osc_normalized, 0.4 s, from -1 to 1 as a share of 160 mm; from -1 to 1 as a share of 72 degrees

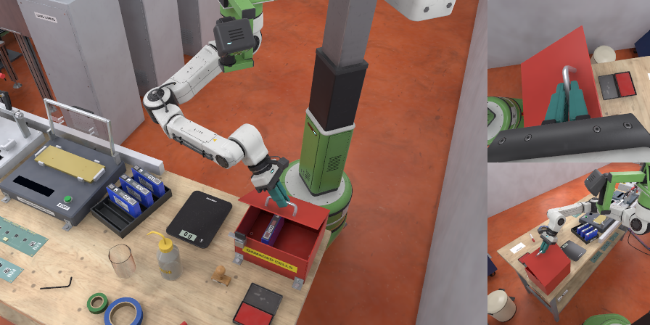R 391 542 276, -36 49 -79, 71 70 11, 10. Camera 766 1249 1271, -23 -65 -72, -94 34 0

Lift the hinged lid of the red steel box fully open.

[-0.316, -0.314, 0.262, 0.041, -0.042, 0.006, 1.00]
